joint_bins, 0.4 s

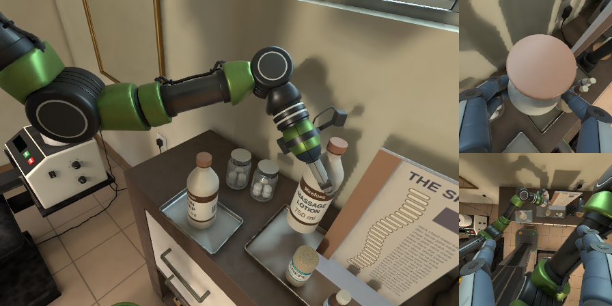R joints 29 93 134 -46 111 19, 282 -217 1692, 33 5 -94, 15 -99 0, 126, tips 0 -75 146, 12 74 147, -12 74 147. L joints -38 25 82 45 -79 71, 554 -254 1149, 43 -43 -79, -71 -71 0, 68, tips 0 42 145, 12 -43 147, -12 -43 147. Torso joints 844. Camera 136 -330 1481, 61 48 -63, 67 -73 10

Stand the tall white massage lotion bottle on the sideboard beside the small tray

128 127 128 128 128 127 255 128 128 128 128 128 128 128 128 128 143 110 190 124 97 161 108 128 128 128 128 128 128 128 128 128 128
